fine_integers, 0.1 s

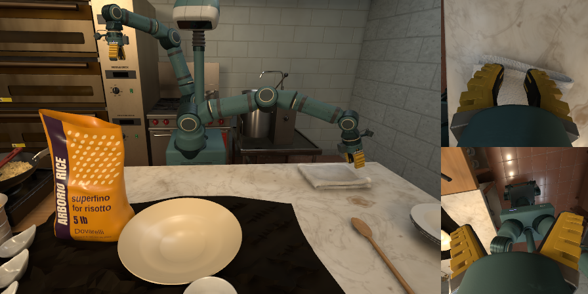R 391 48 448, 0 0 -100, 0 -100 0, 87. L -649 405 63, -35 0 -94, 0 100 0, 32. Camera 5 1302 490, -8 -93 -36, -100 8 2
39066,4786,44816,-31413,2,7,8701,-64873,40511,6259,75,-27873,-25,3210

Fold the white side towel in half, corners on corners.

39025,4809,44827,-31415,1,2,8699,-65503,40566,4165,-53,-27639,-71,3059
